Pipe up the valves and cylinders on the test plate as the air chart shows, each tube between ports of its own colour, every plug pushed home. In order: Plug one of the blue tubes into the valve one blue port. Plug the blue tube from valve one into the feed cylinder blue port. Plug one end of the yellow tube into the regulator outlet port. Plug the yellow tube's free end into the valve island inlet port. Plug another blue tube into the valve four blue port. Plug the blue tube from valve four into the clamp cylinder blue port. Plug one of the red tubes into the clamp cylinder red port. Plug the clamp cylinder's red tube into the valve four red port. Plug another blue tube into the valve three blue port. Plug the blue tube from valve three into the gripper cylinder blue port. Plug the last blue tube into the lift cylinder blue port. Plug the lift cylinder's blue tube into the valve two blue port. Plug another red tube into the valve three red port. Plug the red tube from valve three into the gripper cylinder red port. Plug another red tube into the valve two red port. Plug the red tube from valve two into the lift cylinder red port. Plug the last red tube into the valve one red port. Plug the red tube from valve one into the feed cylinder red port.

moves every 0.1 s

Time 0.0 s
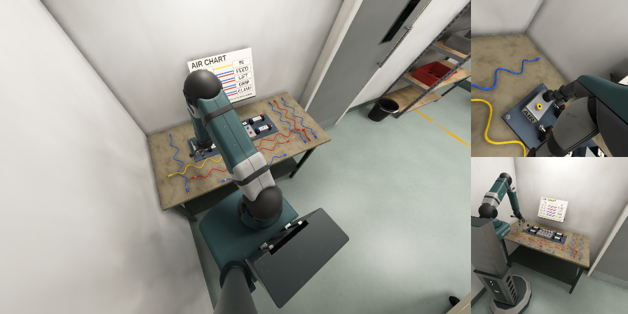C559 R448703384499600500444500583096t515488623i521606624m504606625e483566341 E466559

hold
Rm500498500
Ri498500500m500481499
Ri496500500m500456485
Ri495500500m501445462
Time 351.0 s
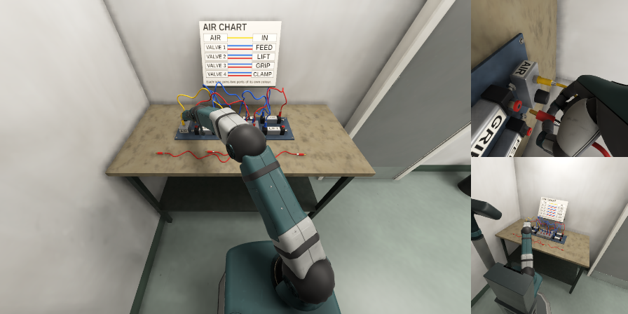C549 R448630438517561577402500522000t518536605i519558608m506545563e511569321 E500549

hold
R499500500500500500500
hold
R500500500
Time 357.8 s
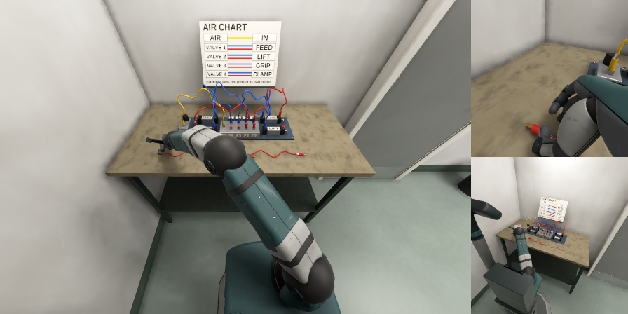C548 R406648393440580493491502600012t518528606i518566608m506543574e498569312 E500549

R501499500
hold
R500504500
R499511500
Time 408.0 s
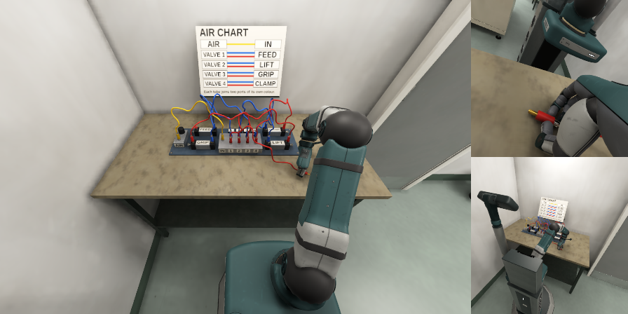C548 R585656361515598492450500414001t518534605i519557607m506544572e566558320 E500549

Rt503521487i504481487m500500497
Rt502521488m500500497
Rm500500497
Ri504480487m500500497
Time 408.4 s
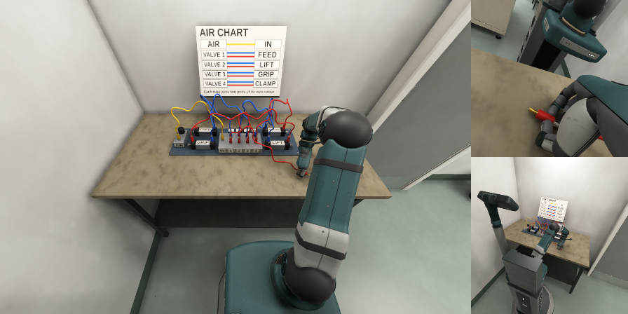C548 R585656361515598492450500414000t518535606i519557607m506544568e566558320 E500549

hold
Rm500500497
R500499500
R500492500m500500497
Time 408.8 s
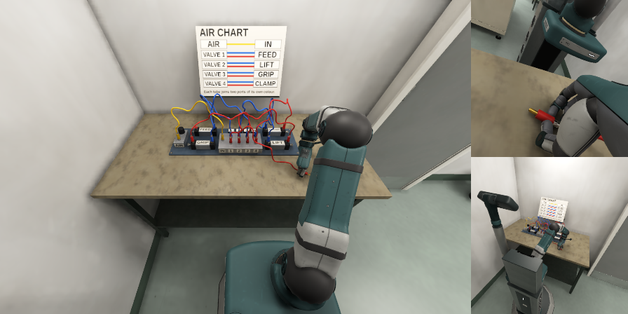C548 R585656361515598492450500414000t518535606i519556607m506544565e566558320 E500549

R500485500
R500478500
R500476500
R500478500
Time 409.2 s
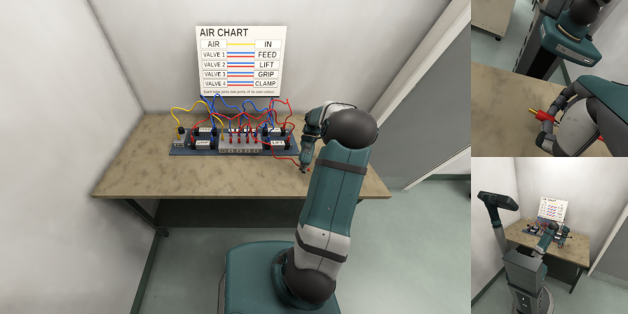C548 R585648361515599492450500414000t518535606i519556607m506544563e565555317 E500549

R500483500
R500490500
hold
hold
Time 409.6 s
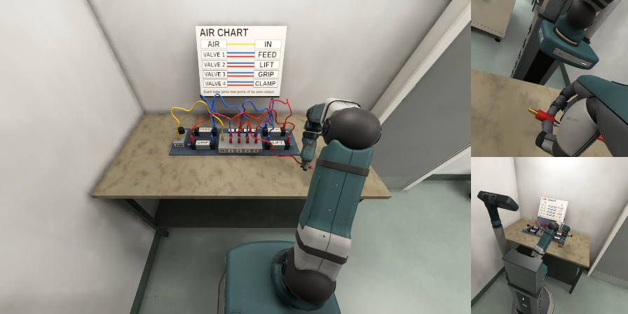C548 R585644361515599492450501414000t518535606i519556607m506544563e564553316 E500549

hold
R494491501501500498500
R487480501503500496500
R474470502507500493500
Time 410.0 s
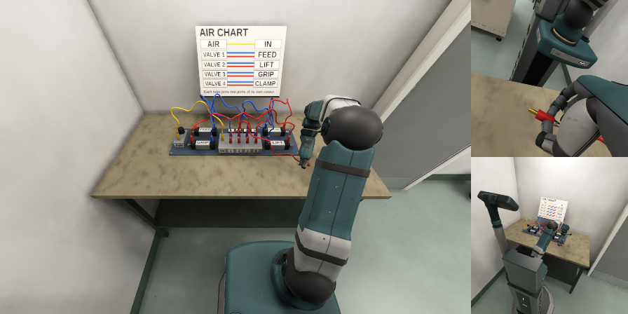C548 R582640361518598493449503414000t518535606i519556607m506544563e562551314 E500549

R464466503510501490500
R457464503512501490500
R455464503513501491500
R454465504514501492500
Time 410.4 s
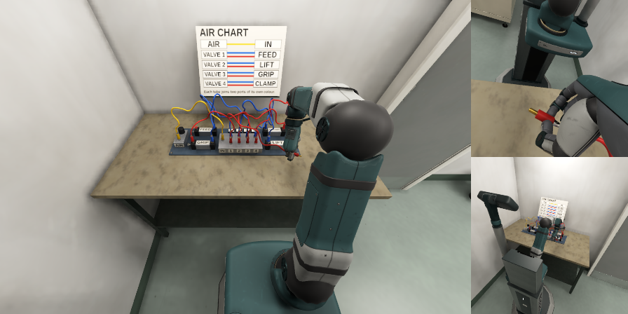C548 R563624364533594511451527417000t518535606i519556607m506544563e552541301 E500549

R454467506515501493500
R455468506515502495500
R456468507515502497500
R456468509516502498500
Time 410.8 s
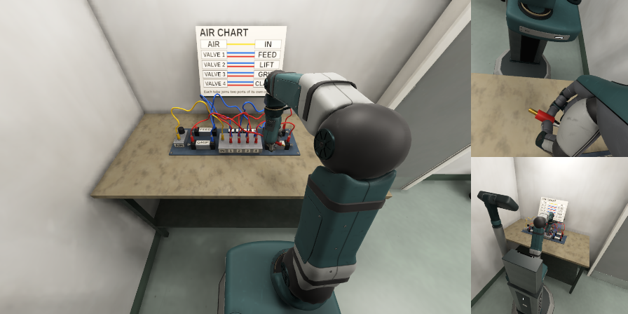C548 R544610367540587530451547427000t518535606i519556607m506544563e545536289 E500549

R455469510517503500500
R455470511517504502500
R454471512516505503500
R453471515516505505500
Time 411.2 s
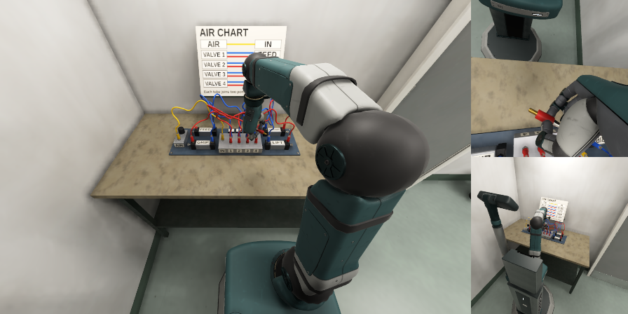C548 R524598372540579547446561442000t518535606i519556607m506544563e542534282 E500549

R452472516516505506500
R452473518516506508500
R451475519515507509500
R451477522515507511500
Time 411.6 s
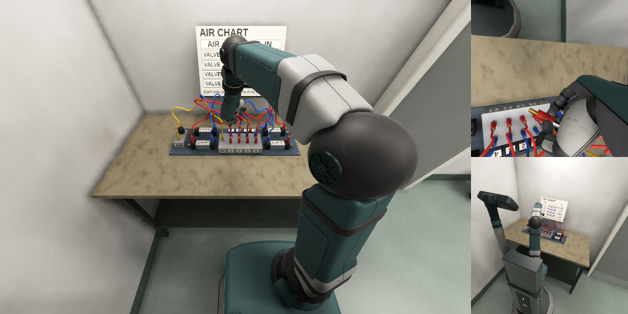C548 R505586380536572559434565461000t518535606i519556607m506544563e539534281 E500549

R451478524515507512500
R451480526515508514500
R452482529514508515500
R453485532514508516500
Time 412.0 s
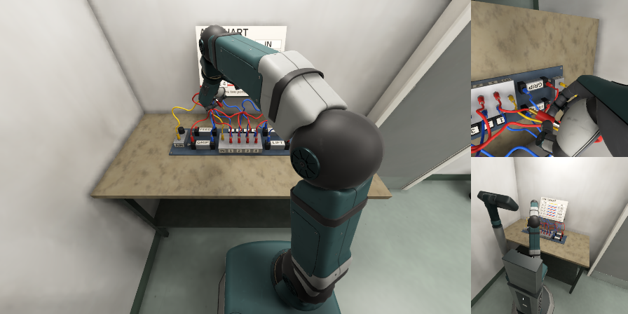C548 R486578391530566569419556482000t518535606i519556607m506544563e534536285 E500549

R454488535513508517500
R455492537513507517500
R457496540513507518500
R460501542513507518500
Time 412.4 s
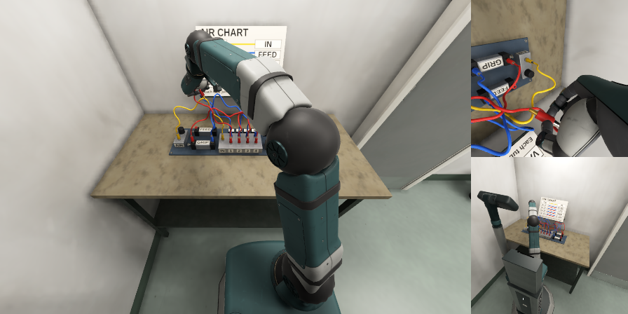C548 R468575406523560576407537500000t518535606i519556607m506544563e528540293 E500549

R462506544512507518500
R465512547512506517500
R468517548511505516500
R473525547511505515500
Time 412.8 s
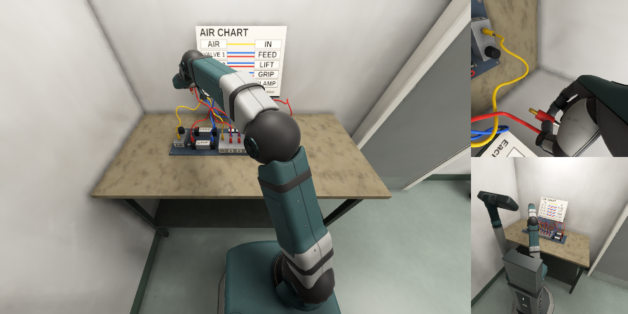C548 R454579425517553583402513512000t518535606i519556607m506544563e521548304 E500549

R478532543510504513500
R485543533508503510500
R492551522506502506500
R497557511
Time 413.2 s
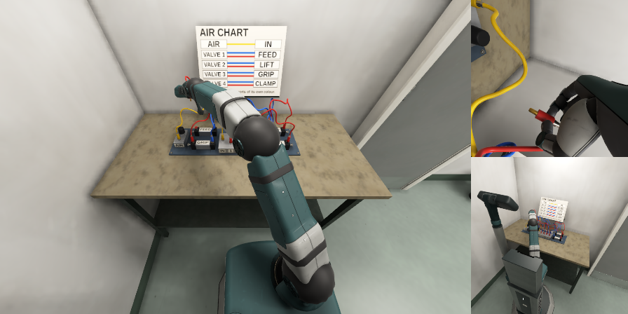C548 R448594436514548586401500516000t518535606i519556607m506544563e515557313 E500549

R500559504
R500557500
R500550500
R500543500500500500500
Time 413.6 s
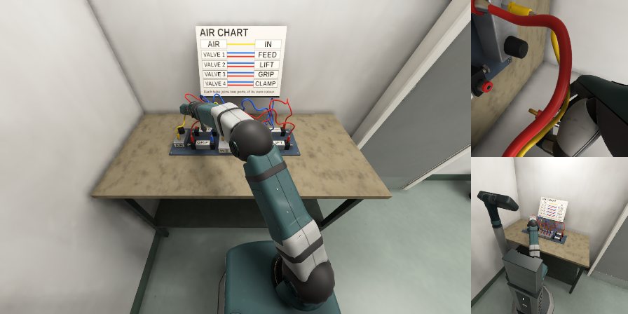C548 R448618438514547587401500516000t518535606i519556607m506544563e513562317 E500549

R500536500
R500528499t503522486i505479485m500501499
R500522499
R500512500
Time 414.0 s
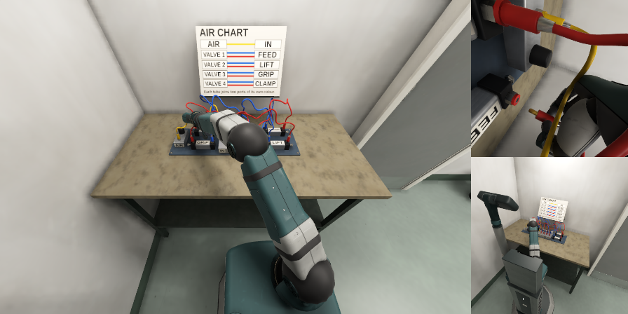C548 R448628437514547587401500516000t517535606i519557607m506545563e512566320 E500549

hold
hold
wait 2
R501506498
R501511496
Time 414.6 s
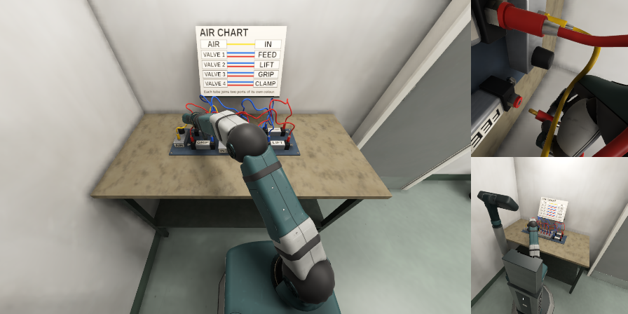C548 R447630437514548587401500516000t517535606i519556607m506545562e511566320 E500549

R501513497501500500500
R501512499
R502508501
hold
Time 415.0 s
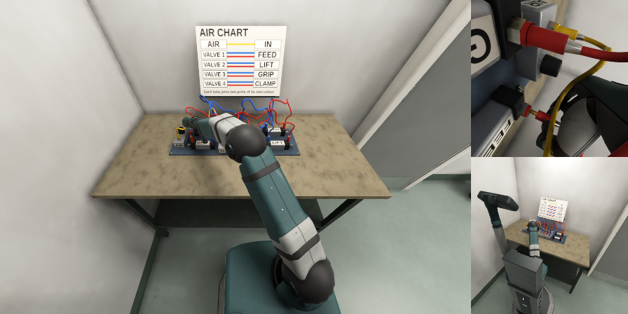C548 R446634435513548587401500515000t517535606i519556608m506545562e510567320 E500549

R504502500
R505502498
R505503496501500500500
R505504496
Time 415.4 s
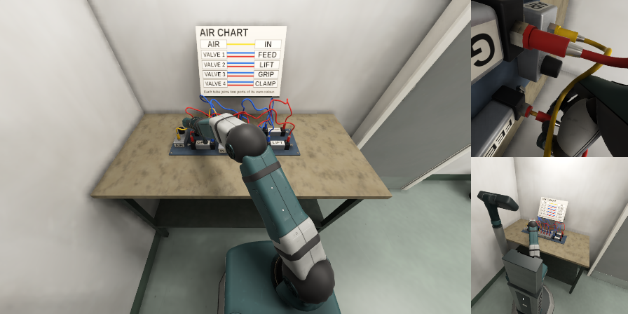C548 R447634435513548587401500515000t517535606i519557608m506545562e511566320 E500549

hold
R504504499
hold
hold
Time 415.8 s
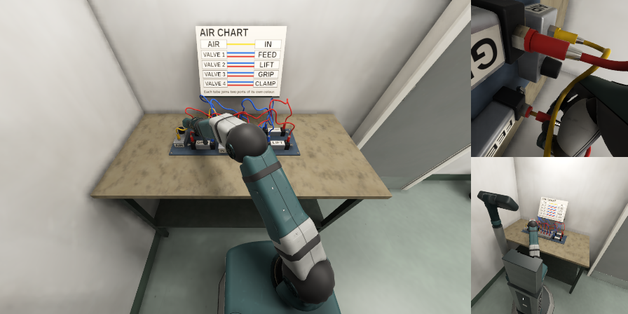C548 R447634434513547587401499515000t517536606i518557608m506545562e511566319 E500549

R504509499
R505513499
R505517499
R505516500
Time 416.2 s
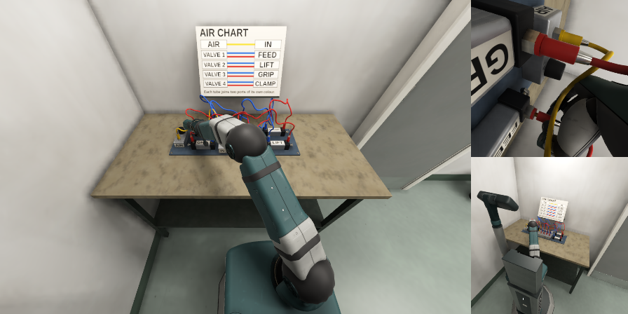C548 R447636434513547587401499515000t516536606i518557608m506545562e510567320 E500549

R505515500
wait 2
R505510502
hold
R506511501
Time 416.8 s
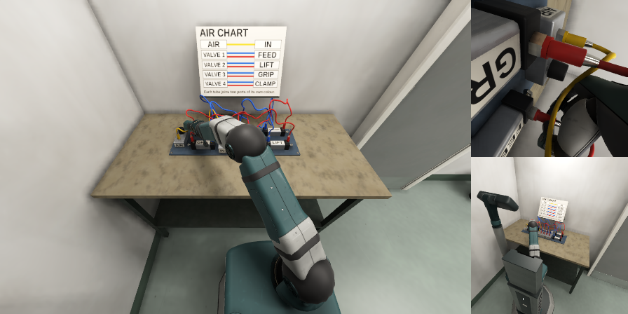C548 R447637434513547587401499515000t516536606i518558608m506545562e510567320 E500549

R506511500
R505511499
R503510499
R503510501
R504510502
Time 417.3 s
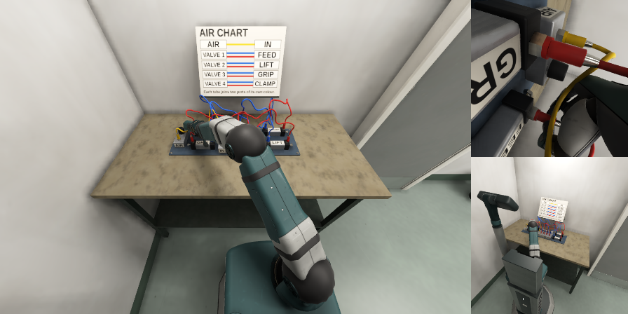C548 R447637434513547587401499515000t516536606i518558608m506545562e510567320 E500549

hold
R505510502
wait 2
R504504501
R503499501
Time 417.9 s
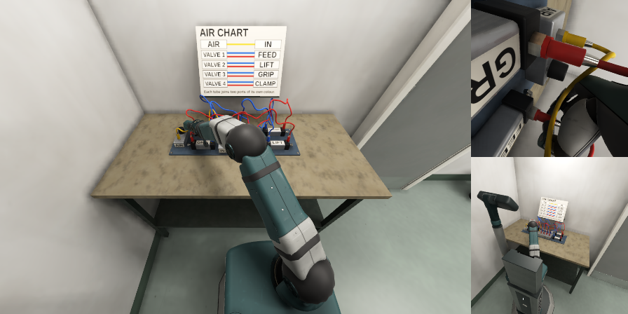C548 R447637434513548587401499515000t516536606i518558608m506545562e511567320 E500549

R503498500
hold
hold
Ri505477484
Rt503515490i504483489m500499503
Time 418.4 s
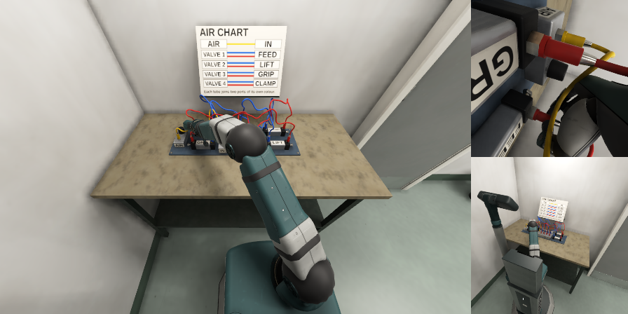C549 R447637433513548587401500515000t517536606i518557608m506545562e511566319 E500549

Rt501504498i501497496m500498507
Rt500494501i499506499m500500508
Rt500492501i499508499m500501507
Rt500491502i499507500m500500506
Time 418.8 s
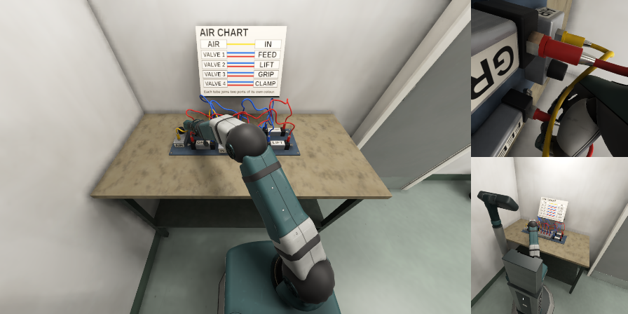C548 R448637433513548587401500515006t517532607i518563608m506544570e511566319 E500549

Rt500496500
Ri500501500m500500502
Rt500501499i500499500
hold
R502501501
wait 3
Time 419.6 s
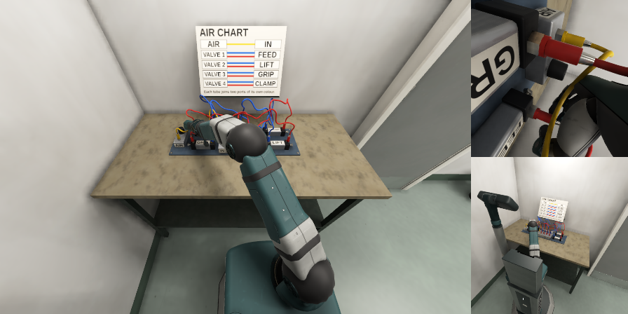C548 R448637433513548587401500515011t517528606i517565608m507544574e511566319 E500549

R500497492
R498490483501498500500
R498475483
R500462489
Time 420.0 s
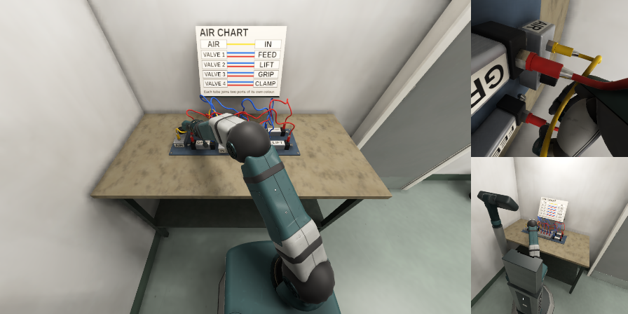C548 R447634429512547587401500513011t517528606i517565608m506544574e512561316 E500549

R501454495
R501451497
R501451498500500500500
R501452498t501501500
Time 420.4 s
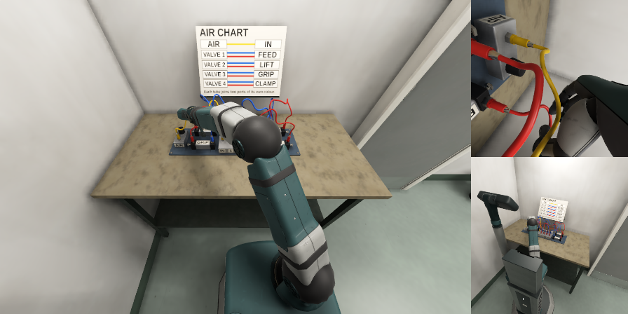C548 R447613426511547588401500513011t517528606i517565608m507544574e516554310 E500549

R500451498
R501453497
R503457494499500501500
R507461490497501501500
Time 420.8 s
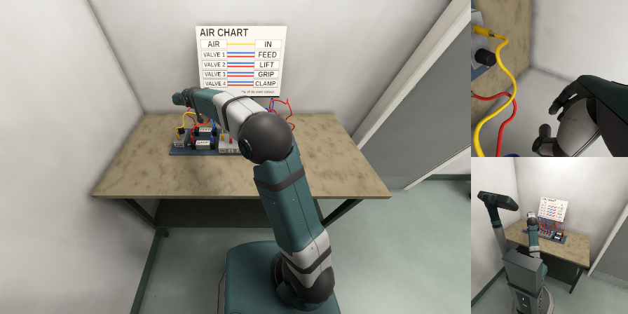C548 R448594425511547587401500513011t518529606i517565608m506544574e519549305 E500549

R518463486494503501500t499500500
R530464483491505502500
R542469480489508502500
R548476477488509502500
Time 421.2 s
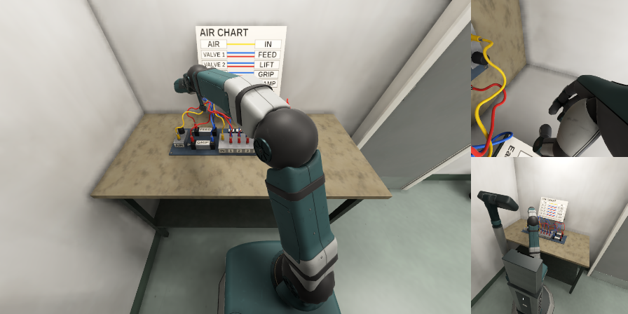C548 R458580418515557581402499519010t517529606i517565608m506544574e525542297 E500549

R552485476488510502500
R554491475488511502500
R555497475489511502500
R555502475489512502500
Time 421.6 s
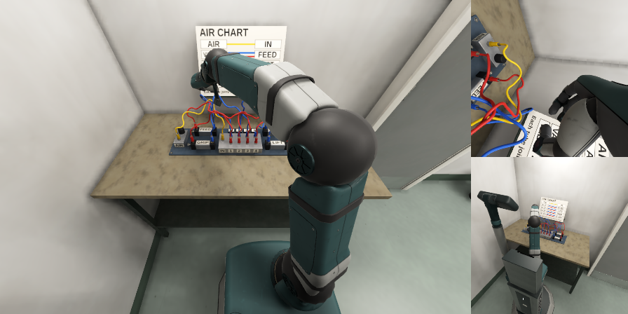C548 R480576407524569568406500533010t517529606i517565608m506544574e535536285 E500549

R555506475490512502500
R555509475491512501500
R555511474491512501500
R554513474491512501500
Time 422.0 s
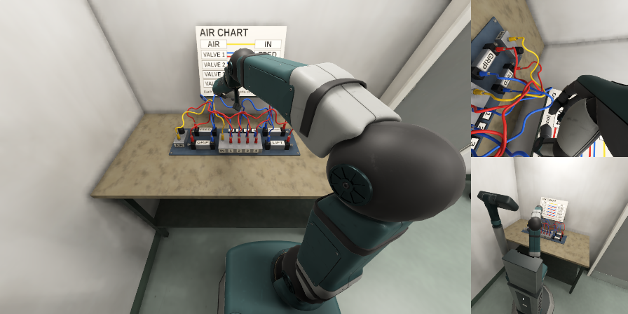C548 R501579395532578554412502548010t517529606i517565608m506544574e543532273 E500549

R554515475492513501500
R554516475492513501500
R554517475492514501500
R553518475493514501500
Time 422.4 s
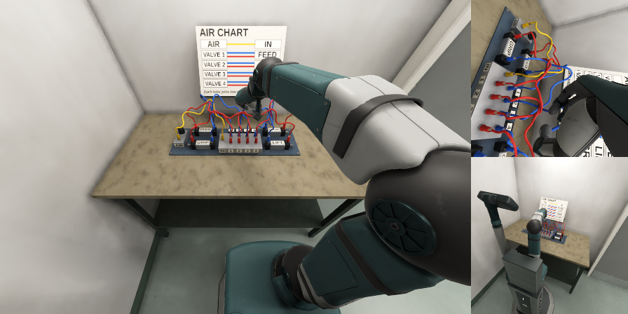C548 R520585386538583542420506560010t517529606i517565608m506544574e547531262 E500549

R553520475494514501500
R554520475494515501500
R554521475494515501500
R554521476494516501500
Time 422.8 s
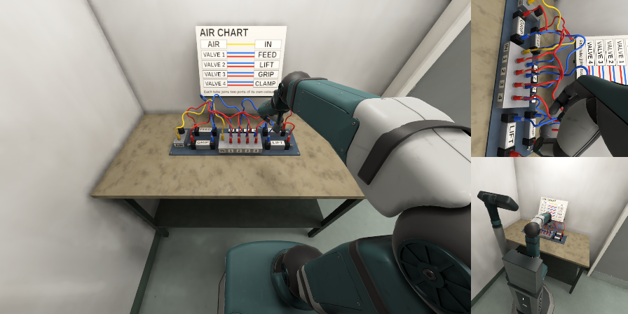C548 R543594373543587525435510576010t517529606i517565608m506544574e548532253 E500549

R554522476494516501500
R554522475494516501500
R555522475494517501500
R555522475495517502500
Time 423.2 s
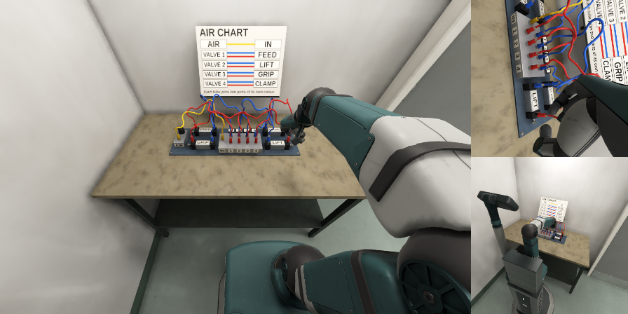C548 R560601364544589510451514586010t517529606i517565608m506544574e546532249 E500549

R556522476495517501500
R555522477495517501500
R552520479495516501500
R547517481496514501500
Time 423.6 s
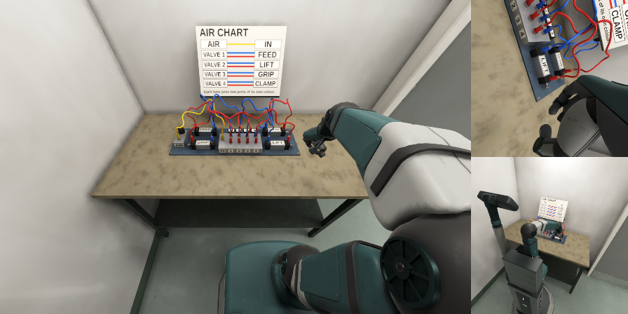C548 R583611353541591492474520595010t517529606i517565608m506544574e544532251 E500549

R538514484497511501500
R529510488498508500500
R518506493499504500500
R509503496499502500500
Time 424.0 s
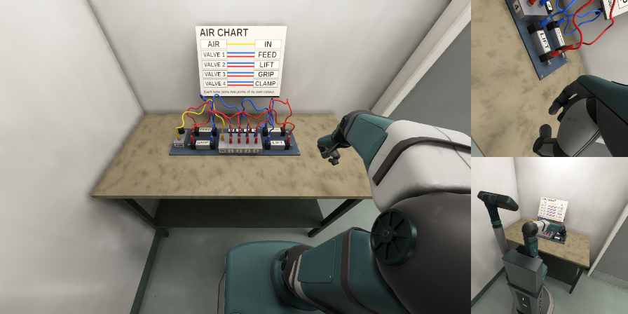C548 R594615348539591485486523596010t517529606i517565608m506544574e544532254 E500549

hold
hold
hold
hold
R501500500
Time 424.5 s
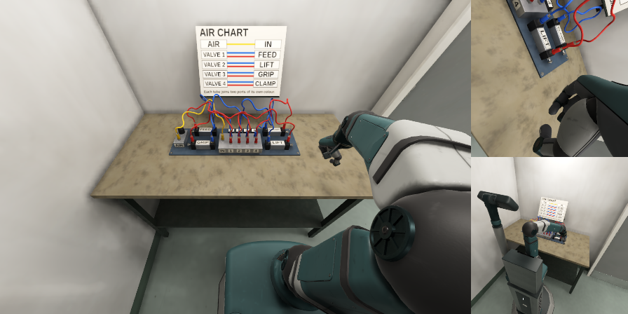C548 R594615348539591484486523596010t517529606i517565608m506544574e544532254 E500549

R502500501
hold
hold
hold
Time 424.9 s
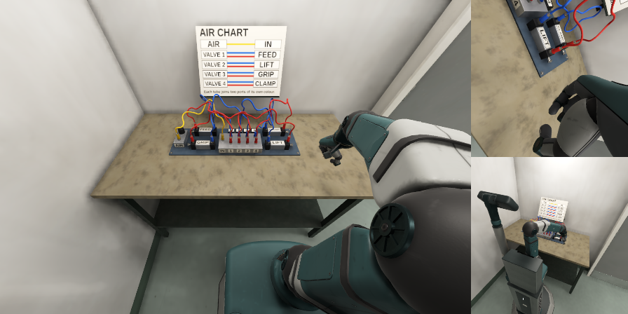C548 R595615348539591484486523596010t517529606i517565608m506544574e544532255 E500549

hold
hold
hold
hold
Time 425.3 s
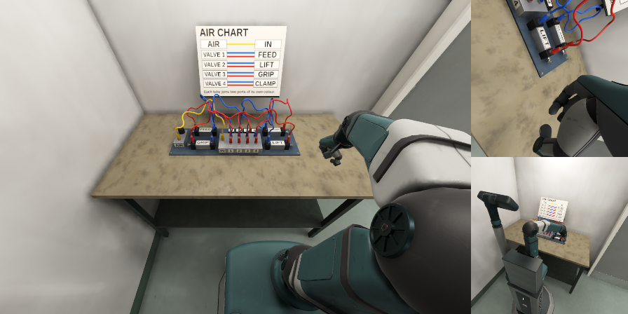C548 R595615348539591484486523596010t517529606i517565608m506544574e544532255 E500549

hold
hold
hold
hold
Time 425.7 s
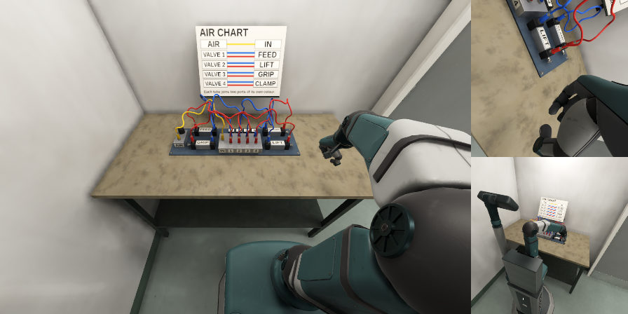C548 R595615348539591484486523596010t517529606i517565608m506544574e544532255 E500549

done
